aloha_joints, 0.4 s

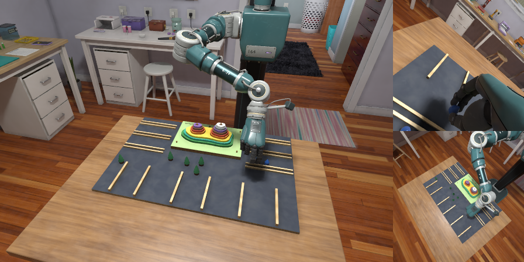R joints 91 19 -106 87 53 -64 82, 633 32 84, 1 0 -100, 100 0 1, 8, tips 15 33 124, 24 58 125, 7 55 126, -10 42 56, -22 42 51. Torso joints 617. Camera 1282 -30 667, -78 -17 -60, -21 98 0
[1.583, 0.333, -1.851, 1.519, 0.918, -1.119, 1.425, 0.09, 0.015, 0.033, 0.124, 0.024, 0.058, 0.125, 0.007, 0.055, 0.126, -0.010, 0.042, 0.056, -0.022, 0.042, 0.051, 0.617]

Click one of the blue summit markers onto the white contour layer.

[1.677, 0.491, -1.829, 1.781, 0.919, -1.220, 1.471, 0.00, 0.016, 0.045, 0.121, 0.023, 0.053, 0.124, 0.006, 0.048, 0.123, -0.011, 0.042, 0.057, -0.022, 0.042, 0.051, 0.617]
